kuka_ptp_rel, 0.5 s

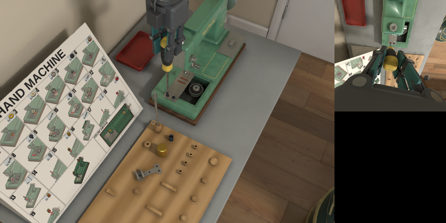R joints 122 6 49 63 136 77 154, 910 28 241, 0 1 -100, -91 42 0, 28. Torso joints 530. Base. Camera 727 605 840, 17 -54 -82, -96 -29 -1

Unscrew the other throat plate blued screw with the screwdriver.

PTP_REL {A1 -2.29, A2 1.88, A3 5.45, A4 0.19, A5 -5.31, A6 2.37, A7 -31.12}
GRIP(0.0)
